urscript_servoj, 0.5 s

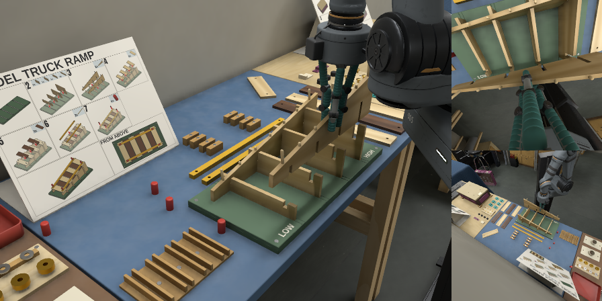R joints -16 92 9 148 -6 27 -74, 262 -155 153, 0 0 -100, -17 -99 0, 15. Torso joints 830. Base. Camera 487 691 572, -1 -87 -50, -100 1 0
servoj([-0.2745, 1.6001, 0.1529, 2.5797, -0.1112, 0.4716, -1.2852])
rq_move(224)
set_torso([0.830])
set_base([0.000, 0.000, 0.0000])

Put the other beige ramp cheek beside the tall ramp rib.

servoj([-0.3848, 1.7110, 0.2433, 2.5239, -0.1019, 0.4305, -1.2745])
rq_move(255)
set_torso([0.829])
set_base([0.000, 0.000, 0.0004])
